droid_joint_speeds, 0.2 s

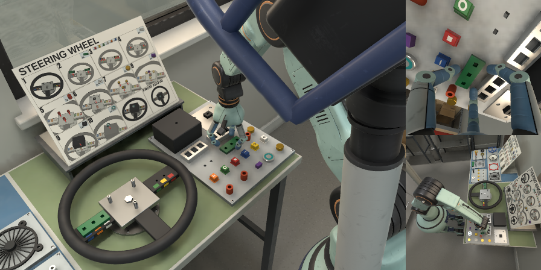R joints 20 30 105 5 36 -19, 439 -167 24, 0 0 -100, 100 -8 0, 57, tips 0 -36 147, 31 18 146, -32 18 147. Torso joints 255. Base. Camera -84 494 823, 51 -53 -68, -75 -66 -5

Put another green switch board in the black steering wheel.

[0.00, 0.04, 0.00, 0.00, -0.04, 0.00, 0.60, 0.000, 0.000, 0.000, 0.000, 0.000, 0.000, 0.000, 0.000, 0.000, 0.000, 0.000, 0.000, 0.00]
